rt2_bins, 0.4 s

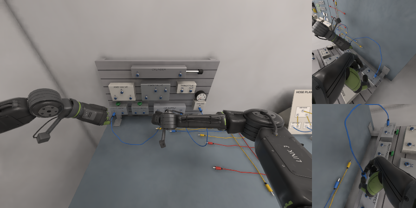R 551 -43 971, 56 -44 -70, 44 87 -19, 3, tips 18 33 106, 18 58 108, 7 45 64, -10 43 57, -21 41 52. L 469 266 1093, 73 24 -64, 7 90 42, 13, tips 17 -27 107, 17 -67 108, 6 -43 74, -10 -41 66, -21 -39 60. Base. Head 0 37. Camera 110 2 1448, 80 0 -61, 0 -100 0

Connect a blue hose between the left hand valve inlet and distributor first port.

0 138 138 131 125 137 169 255 127 128 127 128 128 128 128 128 128 128 128 128 128 129 127 128 128 128 128 128 128 220 128 128 128 128 128 128 128 128 128 128 128 128 128 128 128 128 128 128 128 128
